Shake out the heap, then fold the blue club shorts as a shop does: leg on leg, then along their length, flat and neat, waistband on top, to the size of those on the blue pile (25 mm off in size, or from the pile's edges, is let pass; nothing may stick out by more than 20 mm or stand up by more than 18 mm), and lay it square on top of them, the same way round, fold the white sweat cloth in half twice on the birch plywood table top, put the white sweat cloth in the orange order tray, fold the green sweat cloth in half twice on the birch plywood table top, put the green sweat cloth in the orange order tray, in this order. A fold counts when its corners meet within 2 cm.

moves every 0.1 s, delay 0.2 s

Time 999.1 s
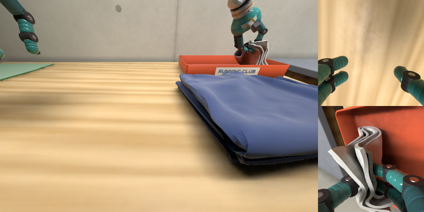C532 R590514381565574520424563513004t500485646i512505647m488507647e573450300 L437505303508600494490506599062t500540646i512461647m488461647e371450263 E500532

hold
hold
R500502500501501501500
R500503500502503502500
R500504501503504504500
R500505501504505505500
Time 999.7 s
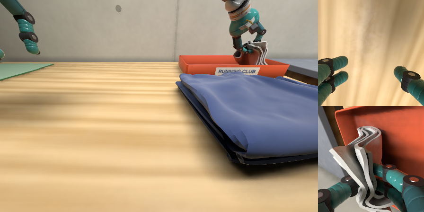C532 R590515381565573520424563515004t500485646i512505647m488507647e573451300 L437505303508600494490506599062t500540646i512461647m488461647e372450263 E500532

R501505501505506506500
R500505502505506506500
R500505502504506506500
R500505501504506506500
R501505501505506506500
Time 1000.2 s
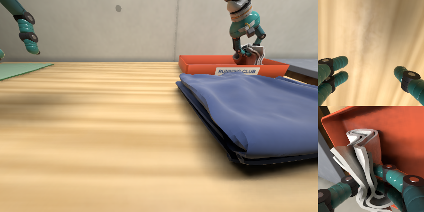C532 R590518382559579520420553528004t500485646i512505647m488507647e574453300 L437505302508600494490506599062t500540646i512461647m488461647e372450263 E500532

R501505501505506506500
R500506501505506506500
R500505501504506506500
R500504501503505505500
R500503500503504503500
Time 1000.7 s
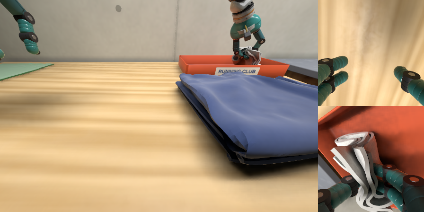C532 R590521382552583520419541541004t500485646i512505647m488507647e576454300 L437505303508600494490506599062t500540646i512461647m488461647e371450263 E500532

R500502500502502502500
hold
hold
hold
hold
